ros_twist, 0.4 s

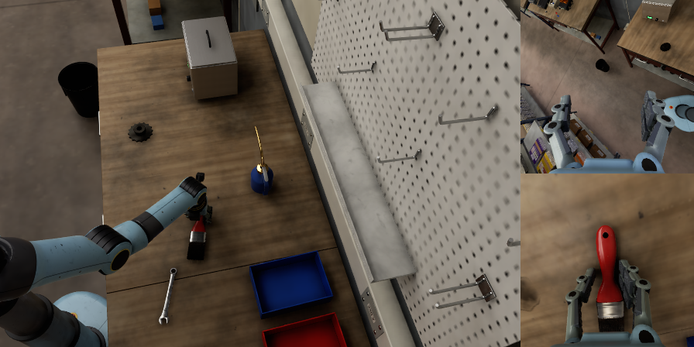R 536 -264 11, 11 6 -99, 49 -87 0, 40. L 255 496 816, 60 23 -77, -20 -89 -42, 104. Camera 53 -756 1344, 47 26 -84, 53 -84 4

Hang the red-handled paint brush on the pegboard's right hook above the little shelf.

right_twist: {linear: {x: 0.000, y: -0.001, z: -0.003}, angular: {x: 0.01, y: 0.01, z: 0.02}}
right_gripper: {position: 0.001}
left_twist: {linear: {x: 0.000, y: 0.000, z: 0.000}, angular: {x: 0.00, y: 0.00, z: 0.00}}
left_gripper: {position: 0.104}
